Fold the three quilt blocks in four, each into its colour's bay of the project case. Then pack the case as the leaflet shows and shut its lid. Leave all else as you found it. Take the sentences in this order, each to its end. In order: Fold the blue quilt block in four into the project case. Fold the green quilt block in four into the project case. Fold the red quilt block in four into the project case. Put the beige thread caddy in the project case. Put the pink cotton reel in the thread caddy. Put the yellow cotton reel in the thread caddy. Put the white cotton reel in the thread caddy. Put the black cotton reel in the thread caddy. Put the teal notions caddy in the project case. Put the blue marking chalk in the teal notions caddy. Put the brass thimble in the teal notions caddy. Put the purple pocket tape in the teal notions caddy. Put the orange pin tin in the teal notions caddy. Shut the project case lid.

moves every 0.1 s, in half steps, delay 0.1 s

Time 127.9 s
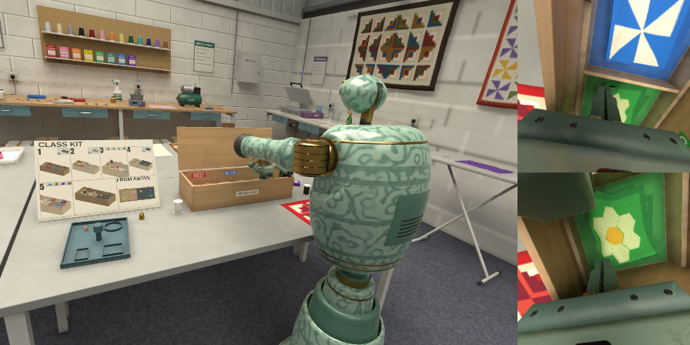C518 R540632599486599492451500587004e620572596 L518633586503600502450500587002e494564517

R501496498 L501494498e501490503
R500488500 L500488500499500502507e501490503
R499466502 L499466502
R498446503502500501503 L498446503
R498434503 L498432503
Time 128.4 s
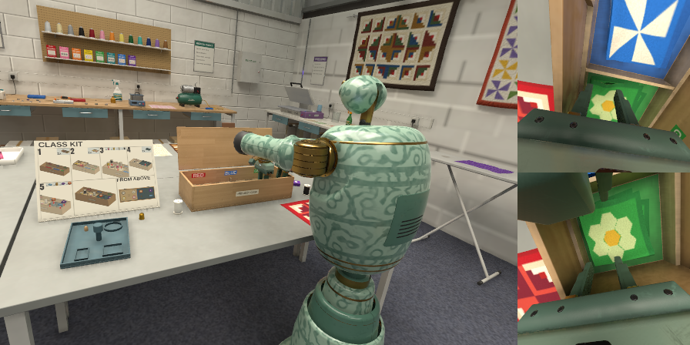C518 R540628599486599492451500587042e620571597 L518628586503600502450500587039e494561517

R499432502 L501432503500500500504
R499432502 L499432504
R499436502 L498436503
R500448500 L499446502
R500462500498500499506 L500462500
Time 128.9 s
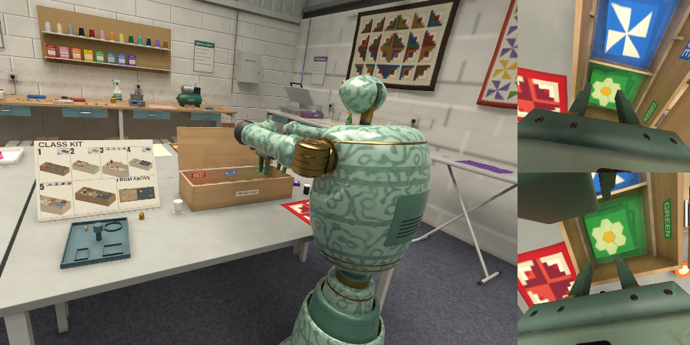C518 R540610600485599493451499587042e620561598 L517611587503600502450500587043e494551517

R500480500 L501480498
R500492500500498500497
hold
hold
hold
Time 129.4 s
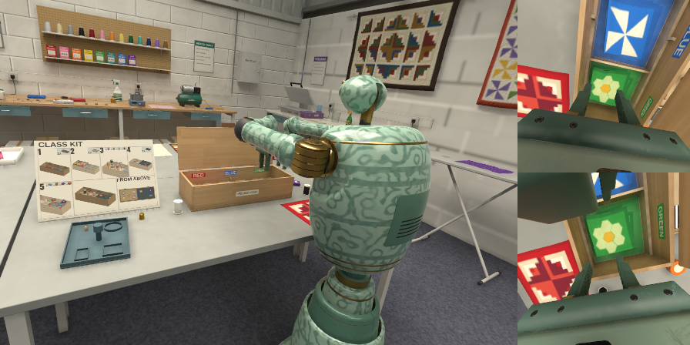C518 R540607600485599492450499587044e620558598 L517607587503600502450500587043e494548517

hold
B497498500
B487492500
L504496498 B475485500
B466478501
B462474502
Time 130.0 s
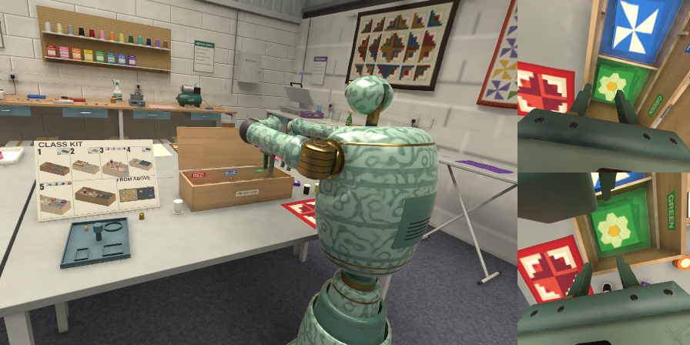C518 R547607597486599492450500587044e625558595 L525607584503600502451500587043e499548515

B463477500
B470483500
B482490500
hold
R496502502
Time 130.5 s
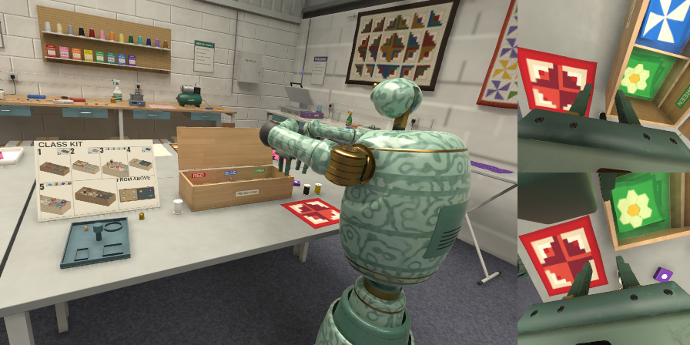C518 R563606589485599492450499587044e643558587 L541607576503600502450499587043e517548506

hold
hold
hold
hold
hold
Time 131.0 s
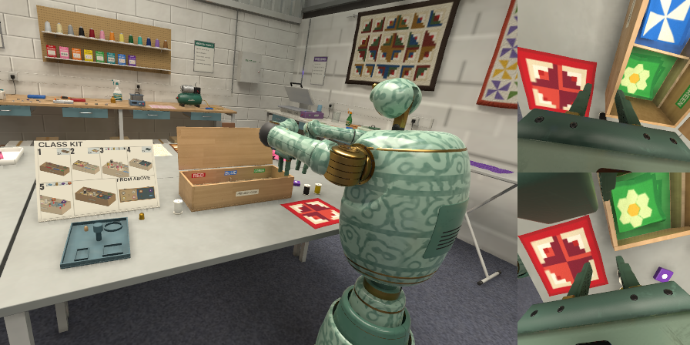C518 R563607589485599492450499587044e643558587 L541607576503600502450500587043e517548506

R514498490500508500500 L505498496500508500500
R529498478501516498500 L512498493500516500500
R543498468501524496500 L518500490500524500500
R553500460499530494500 L521500490500530500500
R555500457499534494500 L524500489499532502500
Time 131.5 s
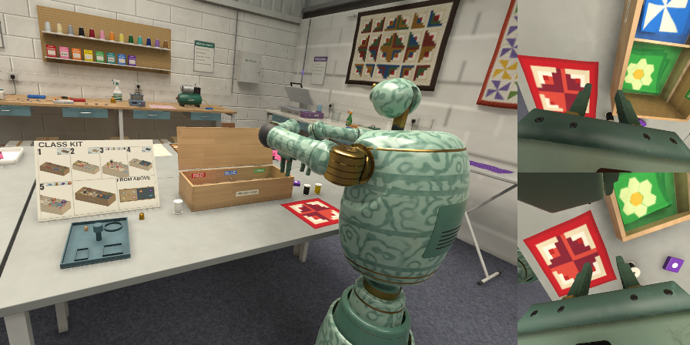C518 R569607584486599495462500593044e648556589 L543607575503600501463500593043e517549506

R553500456501534496500 L525500490499534502500
R550502457499534494500 L527500492500534500500
R546502459499534494500 L525502490500534500500
R542504458500534493500 L524504492499534502500
R539504459500534493500 L525504495500534500500
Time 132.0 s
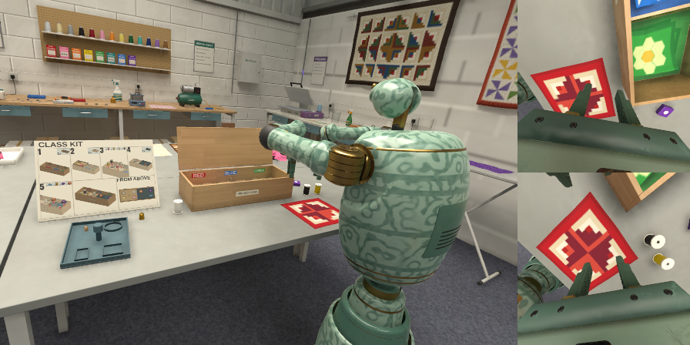C518 R582607573489599499493500600044e658551591 L550608572502600500493500600043e517551507

R533504462499536494500 L525502495500534500500
R526504464499536494500 L525502495500534500500
R523506465498534496500 L526504498502534501500
R523510465498534496500 L527508499502534501500
R523514465498534496500 L527512499500534500500
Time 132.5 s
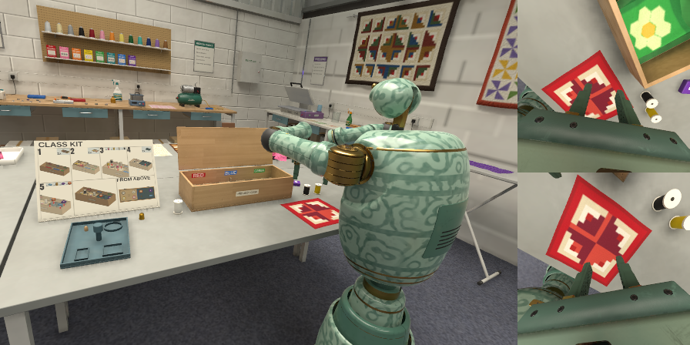C518 R590609564493600501525500597044e660546591 L556609572502600500525500597043e519553509

R520516463498534496500 L527516499500534500500
R516518465498534499500 L528520502502534501500
R513522466498534499500 L529522503502534501500
R512526464498534496500 L531526504500534500500
R509528465498534496500 L531528504500534500500
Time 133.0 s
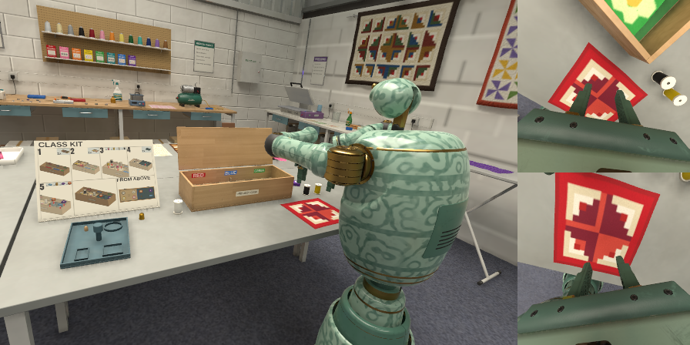C518 R595615554496600502555501584044e658544590 L564614572501600499554500584043e523559511

R506530466498534499500 L531530504502534501500
R505532467498534499500 L531532504502534501500
R500534467497534498500 L532536507502534501500
R497534472497532498500 L531534508502534501500
R497528476498526499500 L527528506500528500500
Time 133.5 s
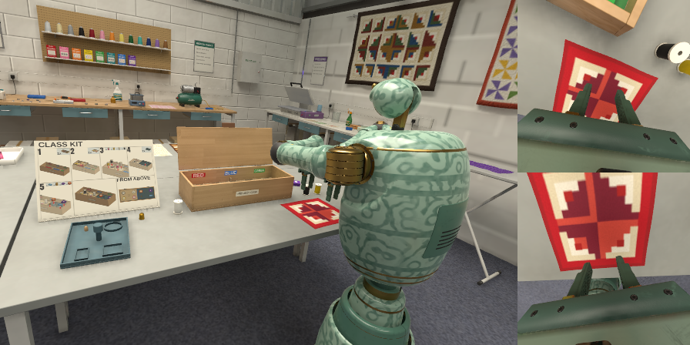C518 R596623546499600500578500562044e650546589 L572623574500600499578500562043e530566514

R498520482500520500500 L519522503500518500500
R498510489e489512498 L511512502502510501500
R498502496500502500500
hold
hold
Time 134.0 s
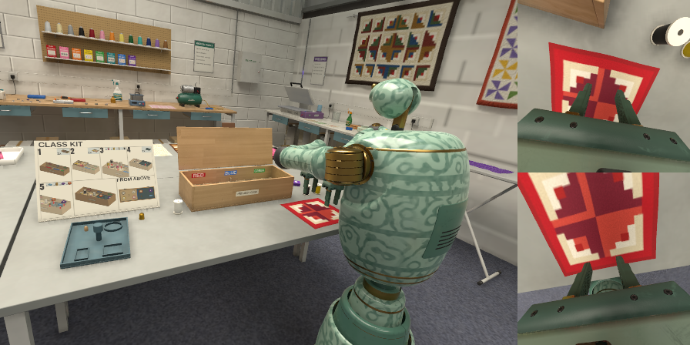C518 R595627543500600500585500553044e646549588 L576627575500600500585500552043e534571516

R501518498 L499516497
R501538498 L499536497
R501546498 L499544497
R503546499 L501544498
R501544498500502500500 L501542498
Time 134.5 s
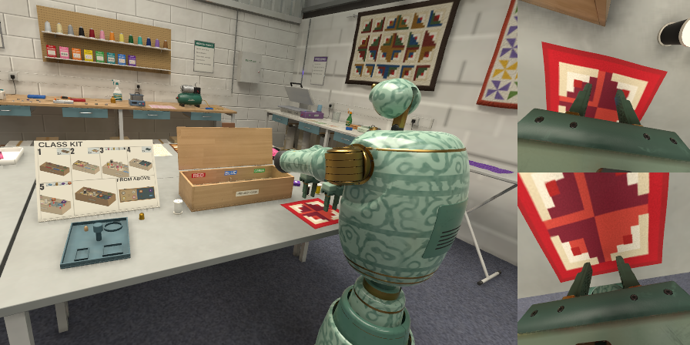C518 R595635543500600500585500553044e645553588 L575635574500600500585500552043e534574515

R501540498 L501540498
R501526498500500500500 L499524497
L499508497
hold
hold
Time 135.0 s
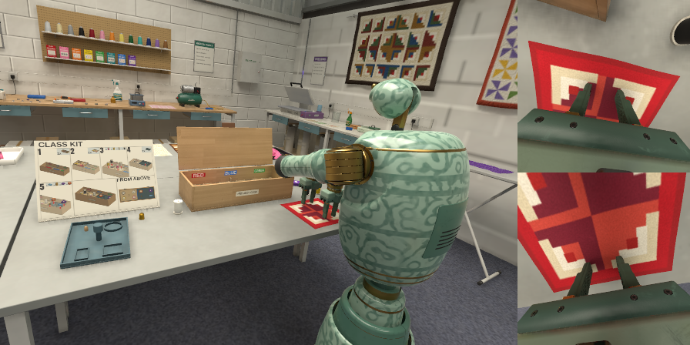C518 R595642542500600500585500552044e644560588 L575641574500600500585500552043e536579514

hold
R500502500 L500502500
R500504500 L501504498
R500506500 L501506498
R500506500 L500506500
R501506498 L500506500
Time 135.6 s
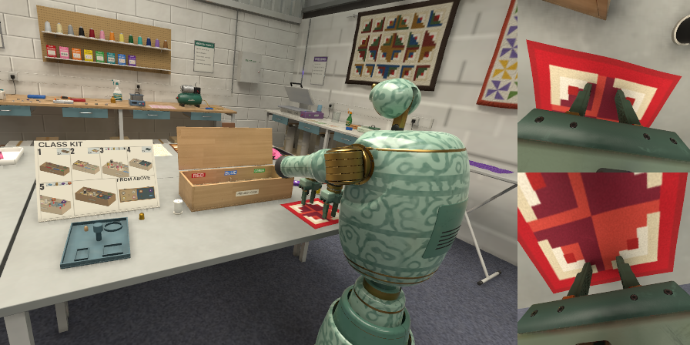C518 R595643543500600500585500552044e644560588 L575642574500600500585500552043e536580514

R501506498 L500506500
R501506498 L501506498
R501506498 L501504498
R500500500 L500498500
R501500498
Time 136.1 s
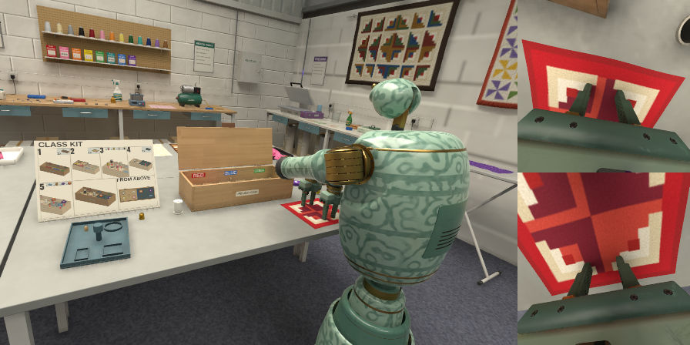C518 R595644543500600500585500552044e644561588 L575644574500600500585500552043e536581514

R501500498
L501498498
hold
hold
hold
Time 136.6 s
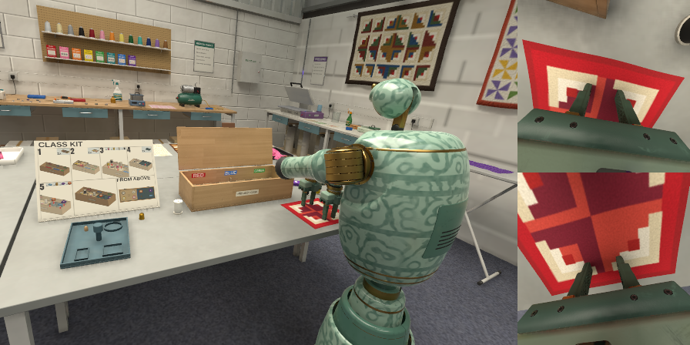C518 R595644543500600500585500552044e644561588 L575644574500600500585500552043e536581514

L500502500
R501502498 L500504500
R501504498 L501506498
R501504498500500500492 L501506498500498500493
hold
L501506498500500500500
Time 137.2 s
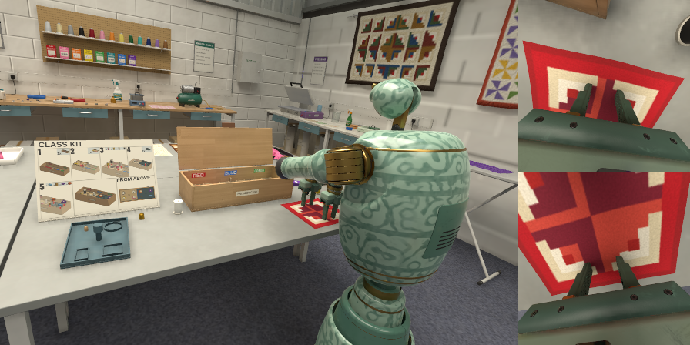C518 R595644543500600500585500552037e644561588 L575644574500600500585500553036e536581514

hold
R502504501500500500495 L501504498500500500495
hold
R500504500500500500494 L500506500500500500494
hold
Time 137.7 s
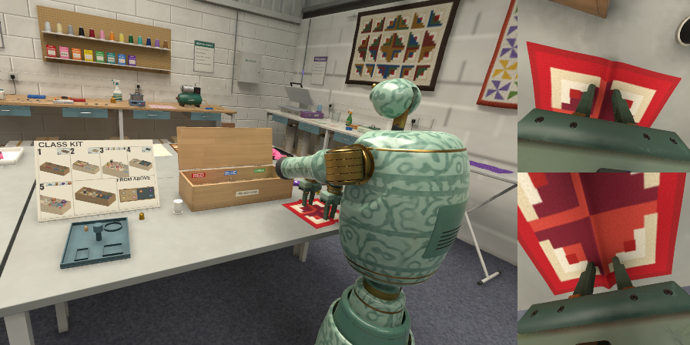C518 R595644543500600500585500552026e644561588 L576644574500600500585500553026e536581514

R500504500500500500495 L501504498500500500495
hold
R500504500500500500493 L500506500500500500494
hold
R500504500500500500496 L498504499500500500495
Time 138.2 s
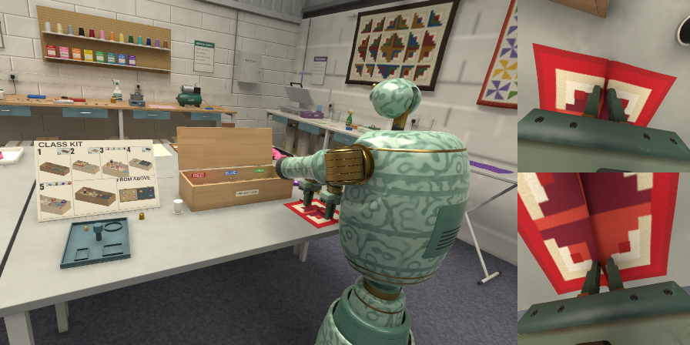C518 R595644542500600500585500552014e644561588 L576644574500600500585500553015e536581514

hold
R500504500500500500496 L501506498500500500496
hold
R502504501500500500495 L501506498498500499495
hold
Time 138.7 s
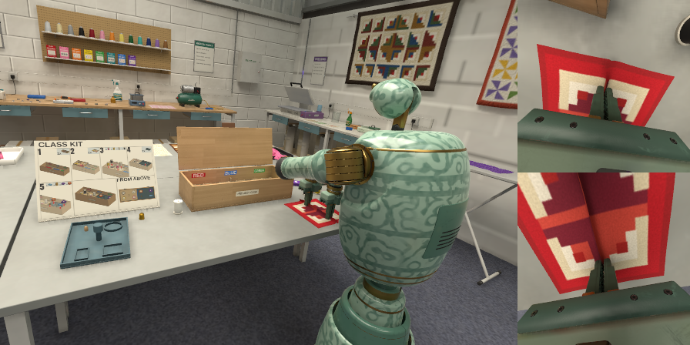C518 R595644542500600500585500552002e644561588 L576644574500600500585500553002e536581514

L500504500500500500500
hold
L499506497
hold
R500506500
L500506500
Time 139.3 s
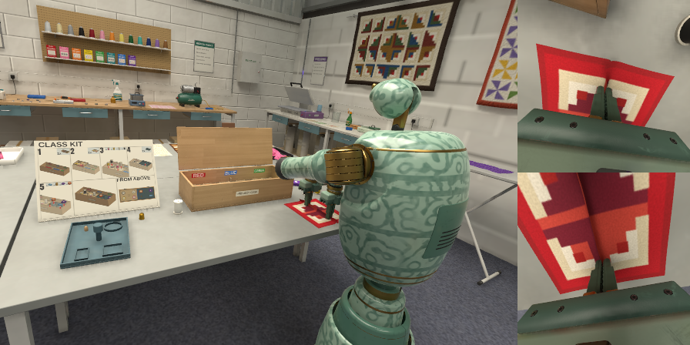C518 R595644543500600500585500552002e644561588 L576644574500600501585500553002e536581514

hold
hold
R502496501 L501496498
R503484499 L499486497
R501468498 L500470500
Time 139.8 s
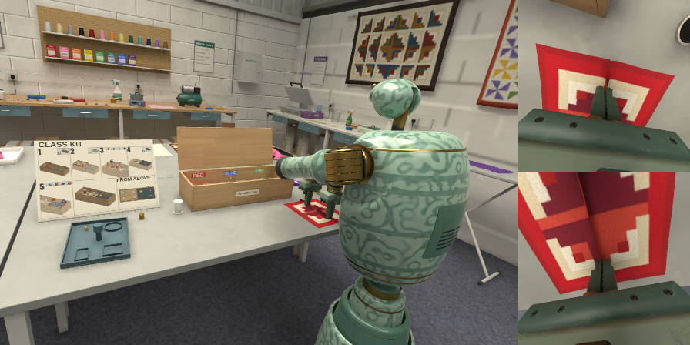C518 R595644543500600500585500552002e644561588 L576644574500600500585500553002e536581514

R499458497 L501456498
R498454499 L501452498
R499454502 L500454500
R500454500 L500456500
R501454498 L501454498
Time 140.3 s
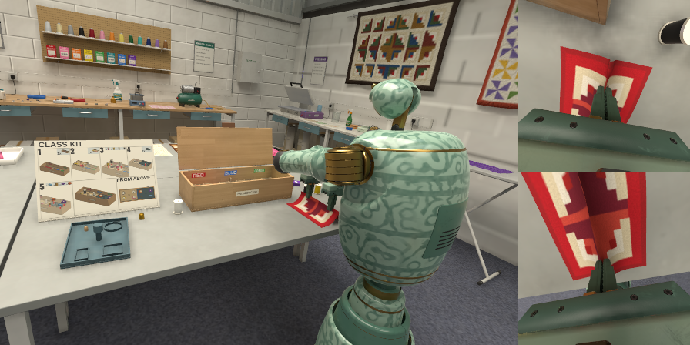C518 R595632543500600500585500552002e645553588 L576633574500600500585500553002e534575515

R501454498 L501454498
R500454500 L500454500
R500454500 L500454500
R500456500 L501456498
R500464500 L501464498
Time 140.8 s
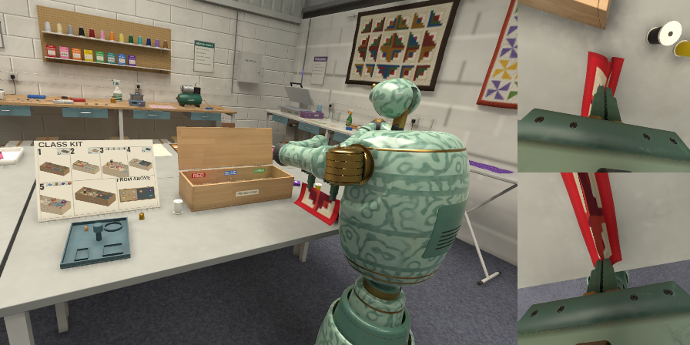C518 R595620543500600500585500552002e647543588 L576620574500600500585500553002e532567516

R501474498 L500474500
R501486498 L500486500
L501494498
hold
hold
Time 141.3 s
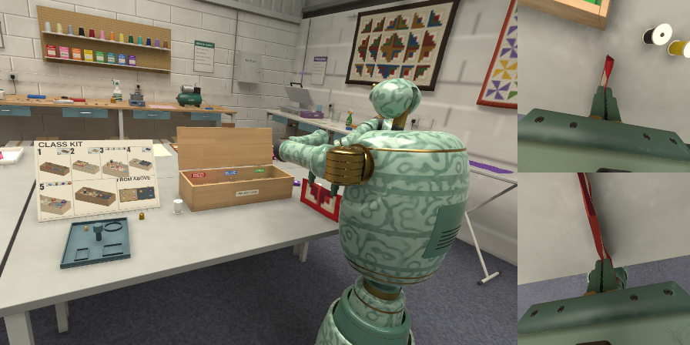C518 R595615543500600500585500552002e648538587 L576616574500600500585500553002e532564516

hold
hold
hold
hold
hold
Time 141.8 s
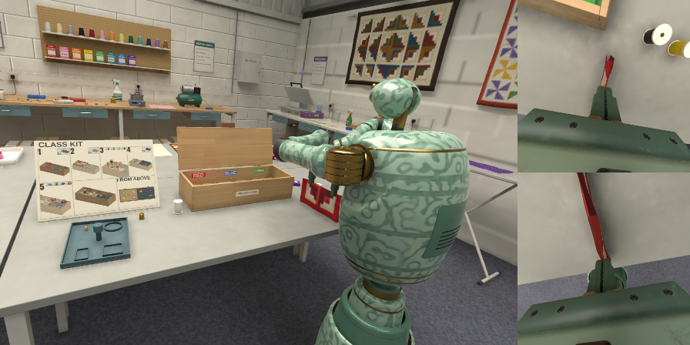C518 R595615543500600500585500552002e648538587 L576616574500600500585500553002e532563516

hold
hold
R493500496501500498500 L495500497
R487502494 L490500493501500498500
R481504490502500497500 L481502490502500497500
R476506486503500495500 L477504487503500495500
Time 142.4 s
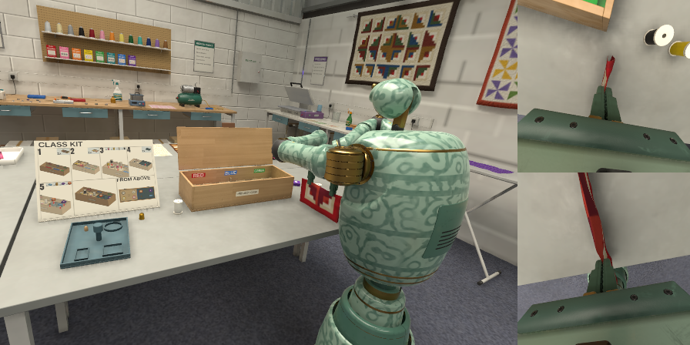C518 R594616542501600501585499552002e646538586 L574616573501600501585499553002e531564515

R474506485503500495500 L476506486503500495500
R477508485502500497500e464510486 L478508486503500495500
R480512487502500497500 L480512487502500494500
R480516487502500497500 L480516487502500494500
R482520488503500495500 L480520487502500497500
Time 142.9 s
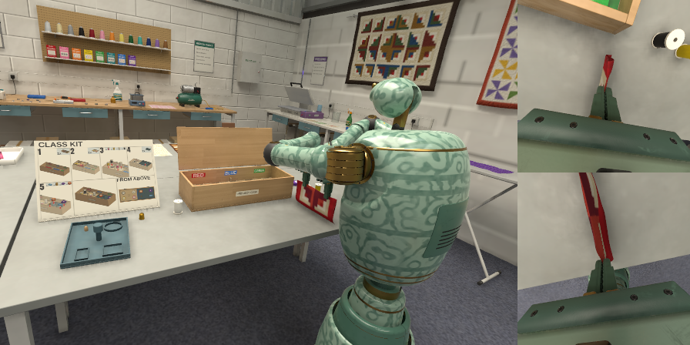C518 R587619538506600503585494552002e636539583 L568618570506600503585493553002e523567510

R483522486 L480520487502500497500
R483522486504500498500 L482524488503500495500
R482524488504500498500 L482526488503500495500
R482526488503500495500 L482526488503500495500
R482526488503500495500 L482526488
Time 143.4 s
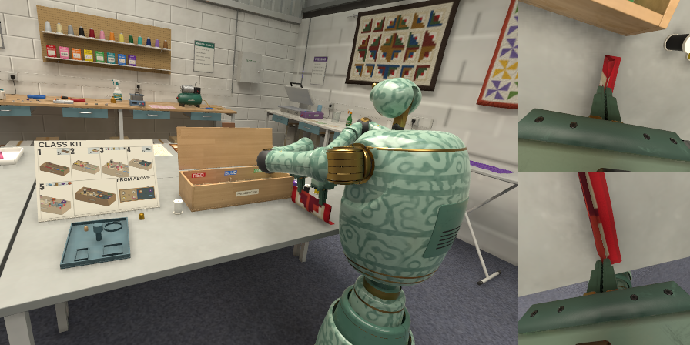C518 R582625535509599506585489552002e627543578 L563625567510599506585489552002e518573504

R482524488502500497500 L482526488502500497500
R482522488502500497500 L483524486503500495500
R480522487502500497500 L480522487503500495500
R481520485503500495500 L480522487503500495500
R480520487503500495500 L482520488503500495500
